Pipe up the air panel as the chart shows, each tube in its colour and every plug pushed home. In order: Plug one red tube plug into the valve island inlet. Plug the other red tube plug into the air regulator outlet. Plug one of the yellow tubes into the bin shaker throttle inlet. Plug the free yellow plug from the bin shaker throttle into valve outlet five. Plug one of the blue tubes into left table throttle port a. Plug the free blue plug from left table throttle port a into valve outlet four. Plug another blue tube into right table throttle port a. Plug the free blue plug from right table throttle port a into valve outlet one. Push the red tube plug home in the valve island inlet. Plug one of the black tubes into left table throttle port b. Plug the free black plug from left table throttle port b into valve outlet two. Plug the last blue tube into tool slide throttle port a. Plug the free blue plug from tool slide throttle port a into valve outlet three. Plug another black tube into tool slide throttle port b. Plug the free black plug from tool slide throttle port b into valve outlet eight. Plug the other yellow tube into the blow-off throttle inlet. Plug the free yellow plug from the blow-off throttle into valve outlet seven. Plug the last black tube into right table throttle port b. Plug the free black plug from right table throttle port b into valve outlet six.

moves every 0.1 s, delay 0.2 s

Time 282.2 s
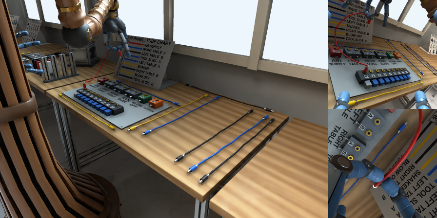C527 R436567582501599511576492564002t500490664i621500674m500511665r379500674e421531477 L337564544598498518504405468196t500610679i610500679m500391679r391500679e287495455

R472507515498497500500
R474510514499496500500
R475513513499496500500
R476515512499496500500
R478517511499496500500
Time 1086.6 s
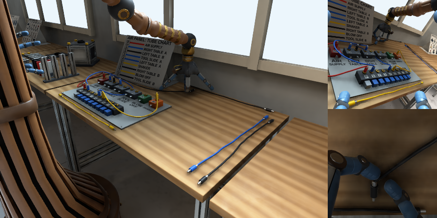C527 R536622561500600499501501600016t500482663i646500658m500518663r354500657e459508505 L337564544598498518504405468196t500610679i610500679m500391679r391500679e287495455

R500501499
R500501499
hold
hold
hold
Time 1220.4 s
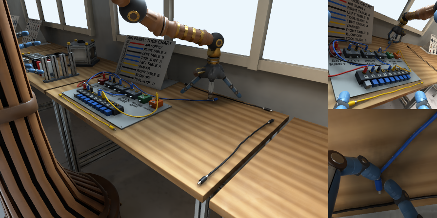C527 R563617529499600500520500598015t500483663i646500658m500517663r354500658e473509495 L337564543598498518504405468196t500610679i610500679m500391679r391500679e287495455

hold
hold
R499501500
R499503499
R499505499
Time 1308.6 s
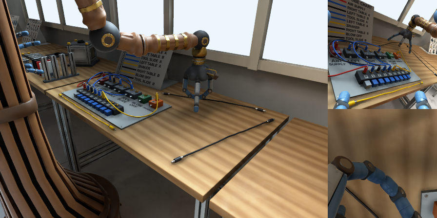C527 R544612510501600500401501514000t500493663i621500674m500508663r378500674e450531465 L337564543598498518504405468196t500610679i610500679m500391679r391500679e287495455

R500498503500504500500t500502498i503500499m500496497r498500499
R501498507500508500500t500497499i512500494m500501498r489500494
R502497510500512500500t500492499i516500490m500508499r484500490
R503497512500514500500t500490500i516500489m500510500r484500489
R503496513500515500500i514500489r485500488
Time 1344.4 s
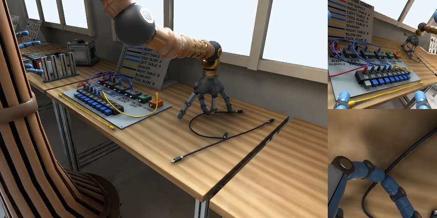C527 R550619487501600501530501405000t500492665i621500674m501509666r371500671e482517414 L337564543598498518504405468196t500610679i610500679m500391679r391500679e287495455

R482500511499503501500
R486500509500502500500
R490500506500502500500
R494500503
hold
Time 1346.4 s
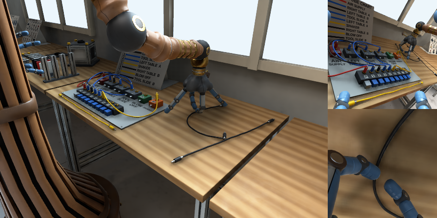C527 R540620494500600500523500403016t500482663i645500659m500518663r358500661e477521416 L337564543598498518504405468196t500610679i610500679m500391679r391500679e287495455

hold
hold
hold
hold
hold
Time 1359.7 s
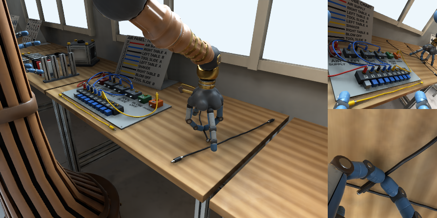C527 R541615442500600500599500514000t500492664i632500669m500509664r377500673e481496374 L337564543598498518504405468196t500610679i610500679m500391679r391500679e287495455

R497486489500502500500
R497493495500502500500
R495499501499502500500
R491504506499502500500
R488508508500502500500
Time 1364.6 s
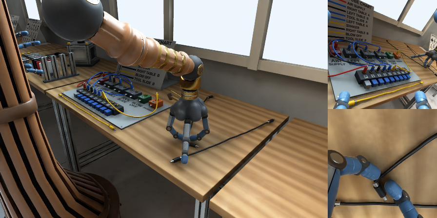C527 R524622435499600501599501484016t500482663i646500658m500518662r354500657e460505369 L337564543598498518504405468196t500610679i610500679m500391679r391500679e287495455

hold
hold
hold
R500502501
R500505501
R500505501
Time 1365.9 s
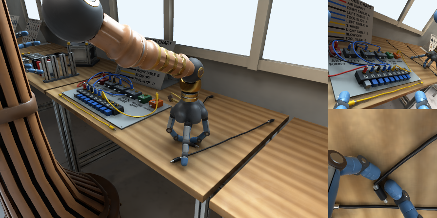C527 R524624434499600501599501484016t500482663i646500658m500518662r354500657e459506370 L337564543598498518504405468196t500610679i610500679m500391679r391500679e287495455

Rt500505500m500495500
Rt500505500m500495500
Rt500505500m500495500
Rt500504500m500495500
Rt500505500m500494501
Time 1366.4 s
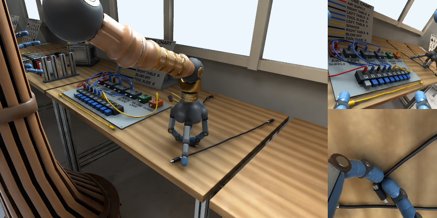C527 R524624434499600501599501484002t500490663i646500658m500511663r354500657e459506370 L337564543598498518504405468196t500610679i610500679m500391679r391500679e287495455

Rt500506499m500493500
Rt500503497m500495496
Rt500506495i497500502m500491493r503500503
Rt500507494i493500506r508500506
Ri491500507r509500508
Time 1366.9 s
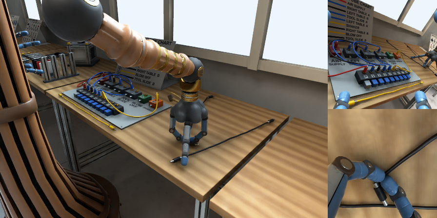C527 R524623434499600501599501484000t500491666i646500658m500509666r354500657e459506370 L337564543598498518504405468196t500610679i610500679m500391679r391500679e287495455

Ri494500505r508500506
Ri496500503r508500506
Ri497500502r508500506
R499500501499500500500i496500502m500490494r508500505
R499498501i496500503
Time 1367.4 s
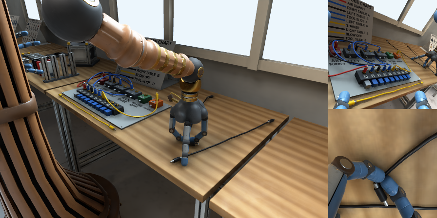C527 R524624434499600501599501484000t500492665i636500666m500509666r364500666e459506370 L337564543598498518504405468196t500610679i610500679m500391679r391500679e287495455

R500495501i493500505r505500503
R500493501i493500505r506500504
R500491501i498500501r506500504
R500489501r505500503
R500487502i500500499r502500501e502494495
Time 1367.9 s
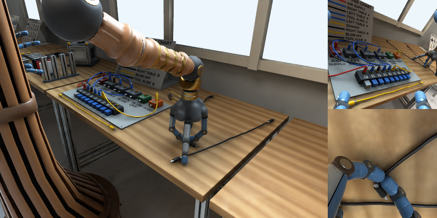C527 R524622434499600500599501484000t500491666i630500670m500509666r372500671e459505369 L337564543598498518504405468196t500610679i610500679m500391679r391500679e287495455

R500486502i497500501
R500485502i495500503r501500500
R500484502i493500504
R500482503m500491493r502500501
R500481504r502500501
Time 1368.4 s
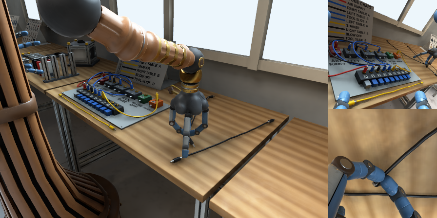C527 R525615435500600500599500484000t500491666i627500671m500509666r376500674e460503367 L337564543598498518504405468196t500610679i610500679m500391679r391500679e287495455

R499482504e503493495
R500486503
R500492502
hold
R500499501
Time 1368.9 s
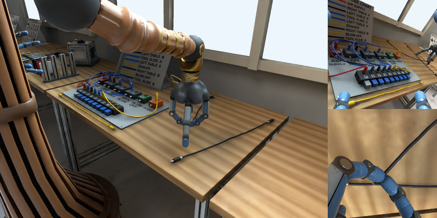C527 R525606436500600500599500484000t500491666i621500675m500509666r379500675e460500364 L337564543598498518504405468196t500610679i610500679m500391679r391500679e287495455

hold
hold
hold
hold
hold
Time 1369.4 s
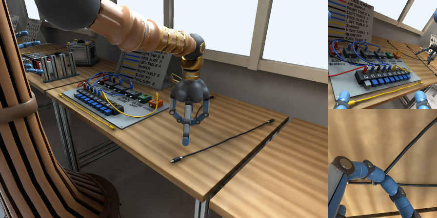C527 R525605436499600500599501484000t500491666i621500675m500509666r379500675e460499364 L337564543598498518504405468196t500610679i610500679m500391679r391500679e287495455

hold
hold
hold
hold
hold
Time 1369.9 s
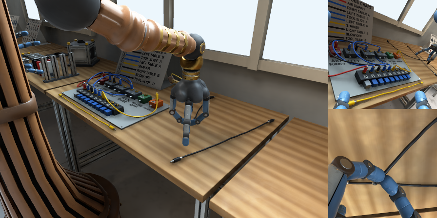C527 R525605436499600500599501484000t500491666i621500675m500509666r379500675e460499364 L337564543598498518504405468196t500610679i610500679m500391679r391500679e287495455

hold
hold
hold
hold
hold
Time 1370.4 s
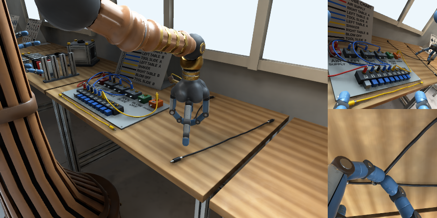C527 R525605436499600500599501484000t500491666i621500675m500509666r379500675e460499364 L337564543598498518504405468196t500610679i610500679m500391679r391500679e287495455

hold
hold
hold
hold
hold
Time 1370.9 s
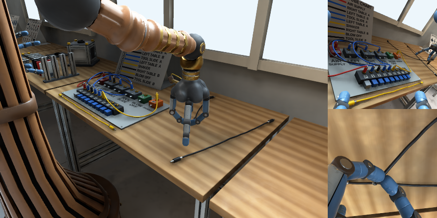C527 R525605436499600500599501484000t500491666i621500675m500509666r379500675e460499364 L337564543598498518504405468196t500610679i610500679m500391679r391500679e287495455

hold
hold
hold
hold
hold
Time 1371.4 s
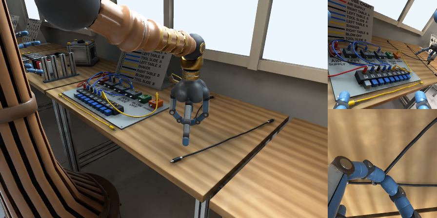C527 R525605436499600500599501484000t500491666i621500675m500509666r379500675e460499364 L337564543598498518504405468196t500610679i610500679m500391679r391500679e287495455

hold
hold
hold
hold
hold
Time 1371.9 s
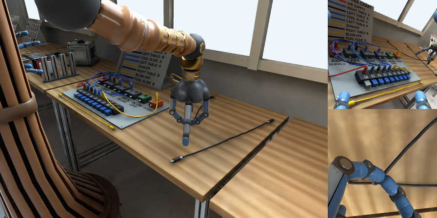C527 R525605436499600500599501484000t500491666i621500675m500509666r379500675e460499364 L337564543598498518504405468196t500610679i610500679m500391679r391500679e287495455

hold
hold
hold
hold
hold
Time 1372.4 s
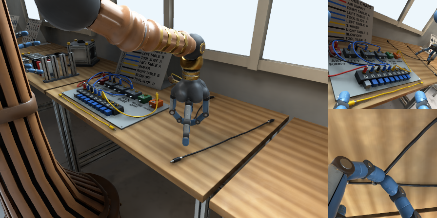C527 R525605436499600500599501484000t500491666i621500675m500509666r379500675e460499364 L337564543598498518504405468196t500610679i610500679m500391679r391500679e287495455

hold
hold
hold
hold
hold
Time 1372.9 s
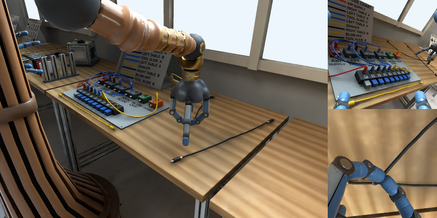C527 R525605436499600500599501484000t500491666i621500675m500509666r379500675e460499364 L337564543598498518504405468196t500610679i610500679m500391679r391500679e287495455

hold
hold
hold
hold
hold
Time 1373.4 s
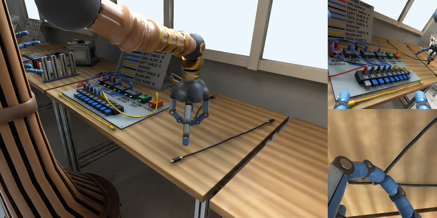C527 R525605436499600500599501484000t500491666i621500675m500509666r379500675e460499364 L337564543598498518504405468196t500610679i610500679m500391679r391500679e287495455

hold
hold
hold
hold
hold
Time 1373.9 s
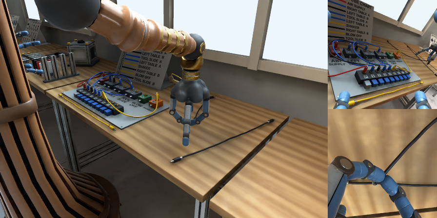C527 R525605436499600500599501484000t500491666i621500675m500509666r379500675e460499364 L337564543598498518504405468196t500610679i610500679m500391679r391500679e287495455

hold
hold
hold
hold
hold
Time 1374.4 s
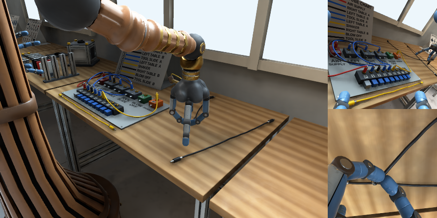C527 R525605436499600500599501484000t500491666i621500675m500509666r379500675e460499364 L337564543598498518504405468196t500610679i610500679m500391679r391500679e287495455

hold
hold
hold
hold
hold
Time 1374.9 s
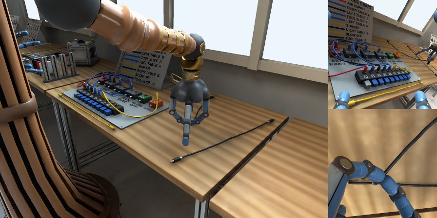C527 R525605436499600500599501484000t500491666i621500675m500509666r379500675e460499364 L337564543598498518504405468196t500610679i610500679m500391679r391500679e287495455

hold
hold
hold
hold
hold
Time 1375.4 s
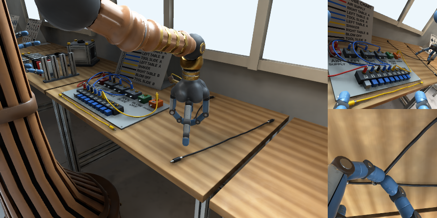C527 R525605436499600500599501484000t500491666i621500675m500509666r379500675e460499364 L337564543598498518504405468196t500610679i610500679m500391679r391500679e287495455

hold
hold
hold
hold
hold
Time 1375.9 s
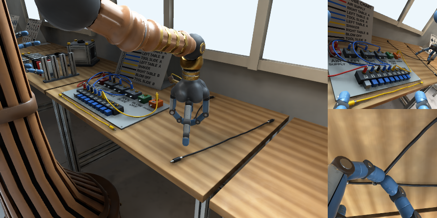C527 R525605436499600500599501484000t500491666i621500675m500509666r379500675e460499364 L337564543598498518504405468196t500610679i610500679m500391679r391500679e287495455

hold
hold
hold
hold
hold
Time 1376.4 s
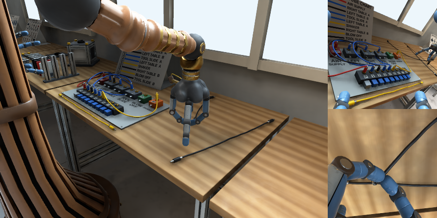C527 R525605436499600500599501484000t500491666i621500675m500509666r379500675e460499364 L337564543598498518504405468196t500610679i610500679m500391679r391500679e287495455

hold
R497492506500502500500
R494483511500505500500
R490476516500507500500
R487473520500509500500e497504501
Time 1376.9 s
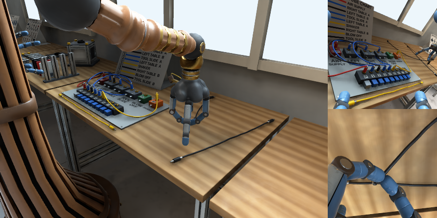C527 R524604437499600501598501483000t500491666i621500675m500509666r379500675e460500364 L337564543598498518504405468196t500610679i610500679m500391679r391500679e287495455

R485472522500510500500
R485473523499509500500
R485476524499509500500
R484479525500510501500e498510511
R483483525500510501500
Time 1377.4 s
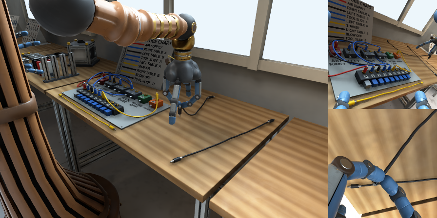C527 R518590447500600501594500467000t500491666i621500675m500509666r379500675e457502365 L337564543598498518504405468196t500610679i610500679m500391679r391500679e287495455

R482487526500509500500
R481491526500509500500e496515515
R480493525500510500500
R478493525500510500500
R476494525499510500500e492514517
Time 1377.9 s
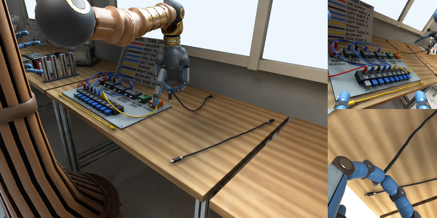C527 R509581461500600501587500450000t500491666i621500675m500509666r379500675e455509372 L337564543598498518504405468196t500610679i610500679m500391679r391500679e287495455

R474495526499510501500
R473496528500510501500e492515520
R474496529500511500500
R474497529500510500500e492516523
R476497529500510500500
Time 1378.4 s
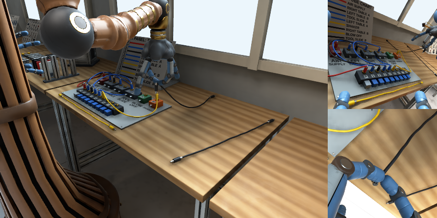C527 R496578475500600501575501434000t500491666i621500675m500509666r379500675e450518382 L337564543598498518504405468196t500610679i610500679m500391679r391500679e287495455

R478498528500510500500e493514525
R480499530500510500500
R482500532500510500500e493514530
R482501534500511501500
R483502535500511500500
